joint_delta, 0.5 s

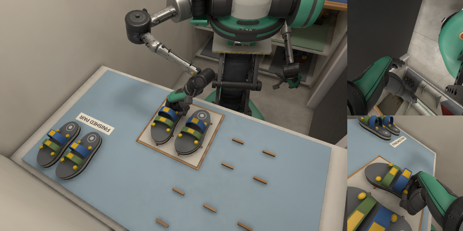R joints 106 47 -107 110 72 -110 168, 481 -252 885, 20 -2 -98, -23 -97 -3, 3, tips 18 33 106, 18 58 108, 6 44 67, -10 42 59, -22 40 54. L joints -50 -2 4 134 -19 -101 43, 11 275 653, -77 -19 -61, -25 -78 57, 96, tips 15 12 123, 21 -106 124, 4 -106 125, -13 -107 122, -28 -104 102. Torso joints 213. Base. Camera 968 -100 1596, -55 -19 -81, -18 98 -10

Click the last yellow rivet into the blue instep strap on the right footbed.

R493500497497494506501497t500506498i501493497m500501496r500501497l500502497 L501500499500499498500500 B500500500
